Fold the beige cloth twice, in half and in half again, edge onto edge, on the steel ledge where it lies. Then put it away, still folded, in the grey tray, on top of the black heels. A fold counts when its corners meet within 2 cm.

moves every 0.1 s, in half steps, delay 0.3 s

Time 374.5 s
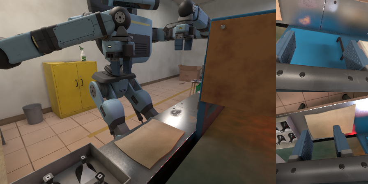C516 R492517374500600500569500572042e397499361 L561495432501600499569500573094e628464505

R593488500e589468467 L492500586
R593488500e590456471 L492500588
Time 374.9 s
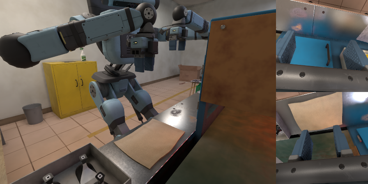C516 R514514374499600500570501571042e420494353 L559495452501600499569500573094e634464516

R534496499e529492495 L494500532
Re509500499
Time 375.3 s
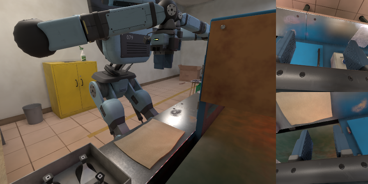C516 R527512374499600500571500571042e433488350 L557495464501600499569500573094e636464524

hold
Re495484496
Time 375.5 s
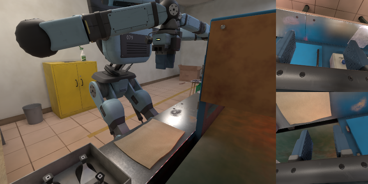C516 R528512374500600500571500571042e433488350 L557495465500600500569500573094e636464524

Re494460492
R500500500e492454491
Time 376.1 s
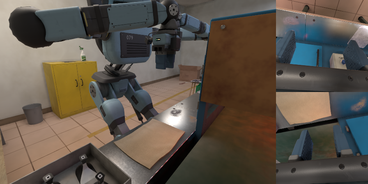C516 R528512374500600500571500571042e432479348 L557495465500600500569500573094e636464524

hold
Re496486499
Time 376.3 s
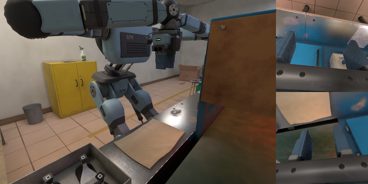C516 R528512374500600500571500571042e432473347 L557495465501600500569500573094e636464524

hold
hold
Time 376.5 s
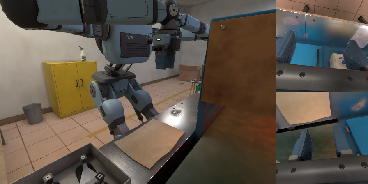C516 R528512374500600500571500571042e431469347 L557495465500600500569500573094e636464524

R500500500
hold
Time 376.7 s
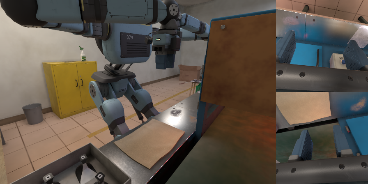C516 R527512374500600500571500571042e431468347 L557495465500600500569500573094e636464524

R500502500 L500502500
R500510500e500510500 L500510500e500510500
R500522500e500522500 L500522500e500522500
R500532500e500532500 L500532500e500532500
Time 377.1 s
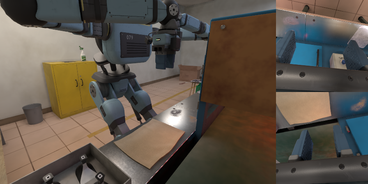C516 R527513374500600500571500571042e431468347 L557496465501600500569500573094e636464524

R500540500e500538500 L500540500e500538500
R500548500e500544500 L500548500e500546500
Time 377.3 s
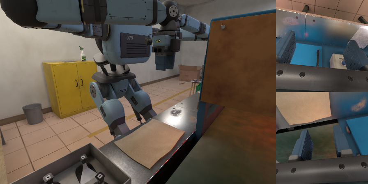C516 R527515374500600500571500571042e431471347 L557498465500600500569500573094e636467524

R500550500e500546500 L500550500e500548500
R501546498e500544500 L500546500e500546500
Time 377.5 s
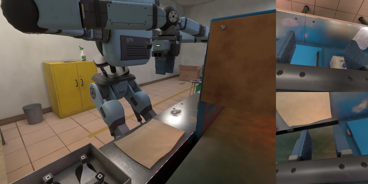C516 R527521374500600500571500571042e431475347 L557504465500600500569500573094e636471524

R500544500e500544500 L500544500e500544500
R500542500e500544500 L500542500e500542500
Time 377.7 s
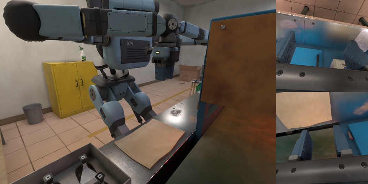C516 R527525374500600500571500571042e431480347 L557508465500600500569500573094e636476524

R500542500e500544500 L500542500e500542500
R500546500e500544500 L500544500e500544500
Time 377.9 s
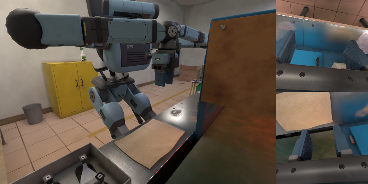C516 R527530374500600500571500571042e431485347 L557513465500600500569500573094e636481524

R500546500e500544500 L500544500e500544500
R500542500e500544500 L500544500e500544500
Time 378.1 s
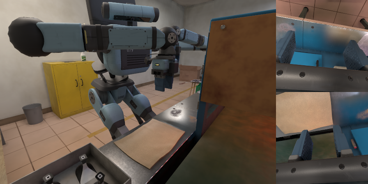C516 R528535374500600500571500571042e431490347 L557518465500600500569500573094e636486524

R500540500e500542500 L500542500e500542500
R500540500e500540500 L500540500e500540500
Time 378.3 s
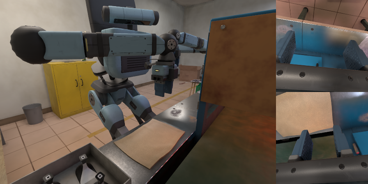C516 R528542374500600500571500571042e431495347 L557525465500600500569500573094e636491524

R500542500e500540500 L500540500e500540500
R500540500e500540500 L500538500e500540500
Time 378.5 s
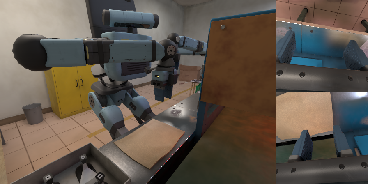C516 R528546374500600500571500571042e431500347 L557529465500600500569500573094e636496524

R500538500e500540500 L500538500e500538500
R500538500e500538500 L500538500e500538500
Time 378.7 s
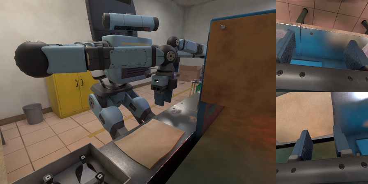C516 R527550374500600500571500571042e431504347 L557533465500600500569500573094e636501524

R500538500e500538500 L500538500e500538500
R500534500e500536500 L500536500e500536500
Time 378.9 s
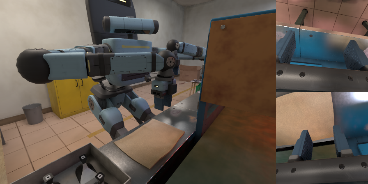C516 R528554374500600500571500571042e431509347 L557537465500600500569500573094e636505524

R500528500e500534500 L500528500e501532498
R500518500e500524500 L500516500e501522498
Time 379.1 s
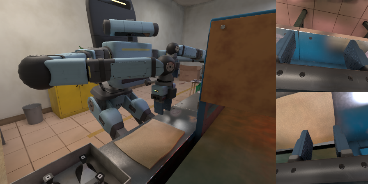C516 R528558374500600500571500571042e431513347 L557541465500600500569500573094e636509524

L500508500
hold
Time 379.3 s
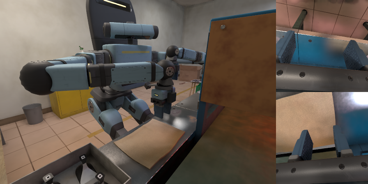C516 R528562374500600500571500571042e431517347 L557545465500600500569500573094e636513524

L500502500
hold
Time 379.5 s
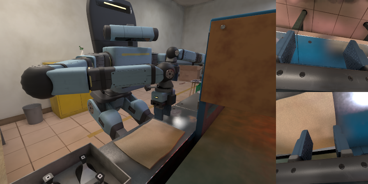C516 R528562374500600500571500571042e431518347 L557545465500600500569500573094e636514524

hold
R506518496500496500500
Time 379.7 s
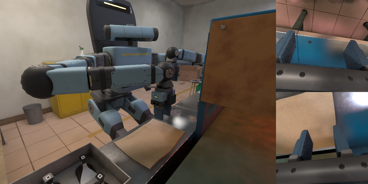C516 R527562374500600500571500571042e431518347 L557545465500600500569500573094e636514524

R513534494498494499500
R513542494498494499500
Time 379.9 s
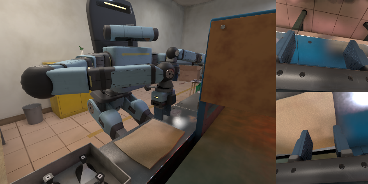C516 R527562374500600500571500571042e431518347 L557545465500600500569500573094e636514524

R510540495
R505532497500498500500
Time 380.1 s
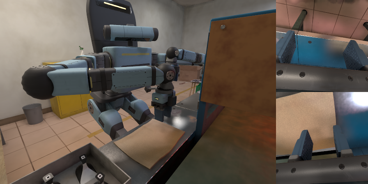C516 R529566373500600500569500572042e432520347 L557545465500600500569500573094e636514524

R503524499
R502516501
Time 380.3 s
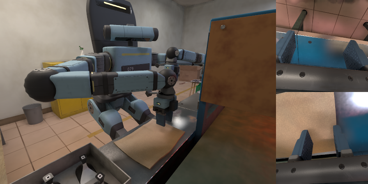C516 R530571373500600499568501574042e433522347 L557545465500600500569500573094e636514524

R500510500
hold
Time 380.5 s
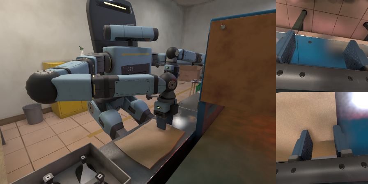C516 R530573373500600499567500574042e434523347 L557545465500600500569500573094e636514524

hold
R500504500500500500490
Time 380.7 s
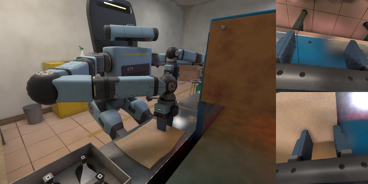C516 R530574373500600499567500574042e434523347 L557545465500600500569500573094e636514524

R498504499
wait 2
R498504499502500501490
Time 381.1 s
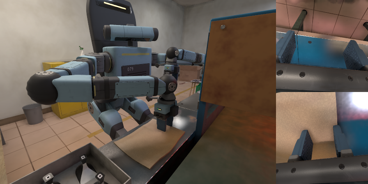C516 R530574373500600499567501574032e434523347 L557545465500600500569500573094e636514524

hold
R499504497500500500497
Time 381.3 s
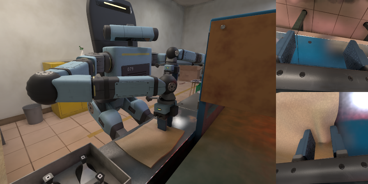C516 R530574373500600499567501574032e434523347 L557545465500600500569500573094e636514524

hold
hold
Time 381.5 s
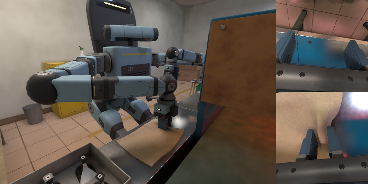C516 R530574373500600500567500574022e433523347 L557545465500600500569500573094e636514524

R498504499500500500492
hold
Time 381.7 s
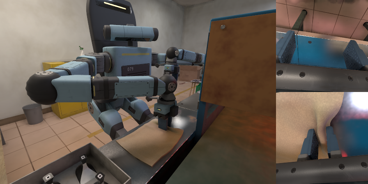C516 R530574372500600499567500574019e433523347 L557545465500600500569500573094e636514524

R498504499
R498504499502500501494
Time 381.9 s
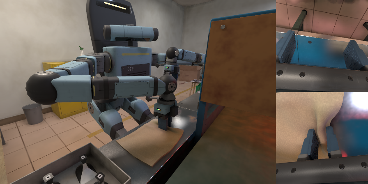C516 R530574372500600499567500574012e433523347 L557545465500600500569500573094e636514524

R497504497502500501494
R497506497500500500495
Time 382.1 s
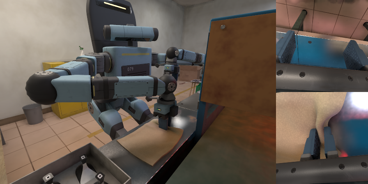C516 R530574372500600499567500574012e433523347 L557545465500600500569500573094e636514524

R498504499500500500495
hold
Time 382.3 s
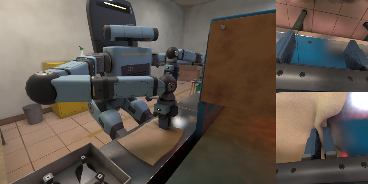C516 R530574372500600500567500574009e433523347 L557545465500600500569500573094e636514524

hold
R497486497503500499500
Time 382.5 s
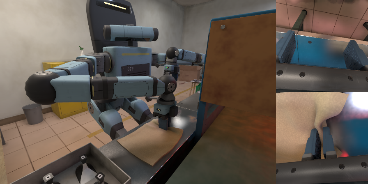C516 R530574372501600500567500574009e433523347 L557545465500600500569500573094e636514524

R492468493508500494500
R487456487512500489500
R481450481515500486500
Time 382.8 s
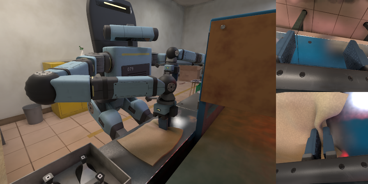C516 R530574372501600500567500574009e432523347 L557545465500600500569500573094e636514524

R477452475521502482500
R471460467523502480500
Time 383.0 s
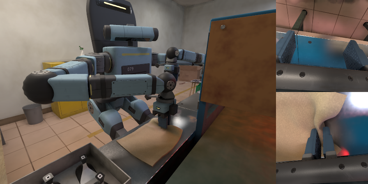C516 R528568370505600505567493574009e428522347 L557545465500600500569500573094e636514524

R463470460522500480500
R458478454522500478500
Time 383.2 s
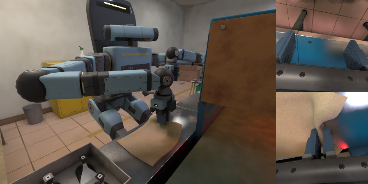C516 R526564369510599510567486573009e421521348 L557545465500600500569500573094e636514524

R455492453522502480500
R455506451522502480500
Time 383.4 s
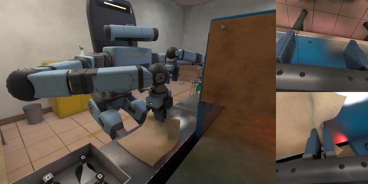C516 R523559365517597519566474571009e413521350 L557545465500600500569500573094e636514524

R456520454521502482500
R458532456518502483500
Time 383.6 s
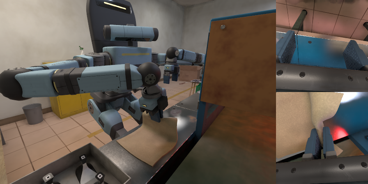C516 R516558358527592529563461567009e404521352 L557545465500600500569500573094e636514524

R466538463515500486500
R472538470512500489500
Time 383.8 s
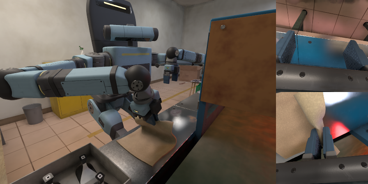C516 R513559354533588534560453564008e398522355 L557545465500600500569500573094e636514524

R479534476507502492500
R484526484504502495520
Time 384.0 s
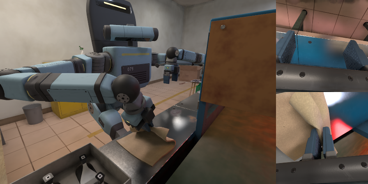C516 R508563349538583540558445560008e393523357 L557545465500600500569500573094e636514524

R492514491
hold
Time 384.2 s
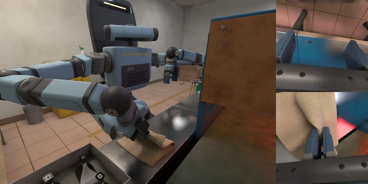C516 R505567346541580543556440558008e391523358 L557545465500600500569500573094e636514524

hold
hold
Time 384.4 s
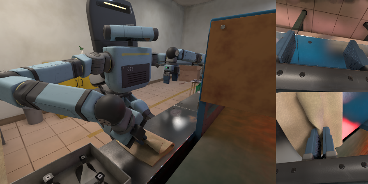C516 R504569345543579544555438557008e390524358 L557545465500600500569500573094e636514524

hold
hold
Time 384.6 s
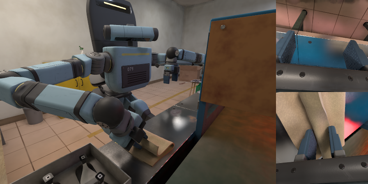C516 R504569345543579544555439557028e391524358 L557545465500600500569500573094e636514524

R492494493500498500500
R484486484
R477480475
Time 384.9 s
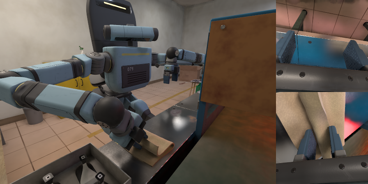C516 R504569345543579544555439557028e391524358 L557545465500600500569500573094e636514524

R472478471
R472470471
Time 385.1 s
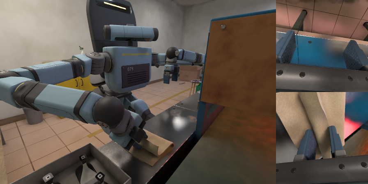C516 R503568343542579544554439557028e390523359 L557545465500600500569500573094e636514524

R475462475501504503506
R486466485501518509500
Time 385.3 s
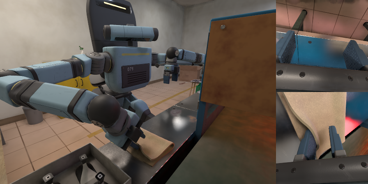C516 R500566341542579544554439557028e388522360 L557545465500600500569500573094e636514524

R500474494499534516500
R510474501498550525500e498484499
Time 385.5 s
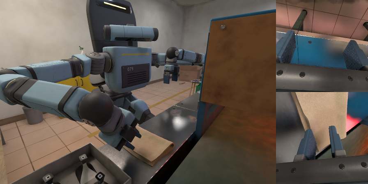C516 R497562337543579544555439557028e387521360 L557545465500600500569500573094e636514524

R518474508500562532500e506484496
R525480513500566532500e518490489
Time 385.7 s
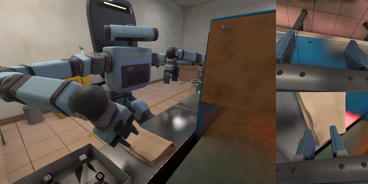C516 R496559336543581540563441551034e386520361 L557545465500600500569500573094e636514524

R530492517500566532500
R530500518499568534500
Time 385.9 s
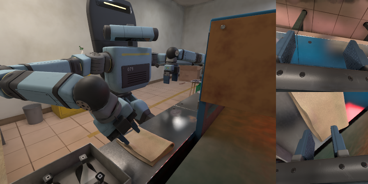C516 R497556336541586531578449537034e386518360 L557546465500600500569500573094e636514524

R530506518499568534500
R528512518500568532500
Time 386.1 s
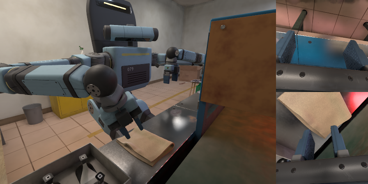C516 R500554338537591521590460515034e389517359 L557546465500600500569500573094e636514524

R525518519500566532500
R520522515499560529500
